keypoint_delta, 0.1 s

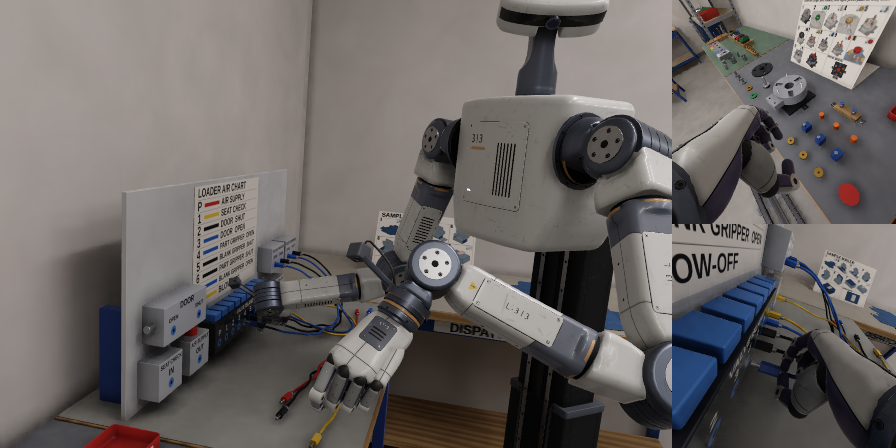R -164 533 1401, -26 89 36, 35 -26 90, 0, tips 18 38 107, 21 54 108, 7 45 63, -10 44 55, -22 42 51. L 15 346 653, -31 93 18, 52 0 86, 18, tips 17 -24 106, 17 -70 107, 6 -44 74, -10 -40 66, -22 -39 60. Base. Camera 574, 1 16 99, 100 -7 0

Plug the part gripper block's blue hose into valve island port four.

R499500500t500510494i499492495m500500500r500500500l500500500 L500500500502500504498500496t500501500i500500500m500500500r500500500l500500500 B500500500
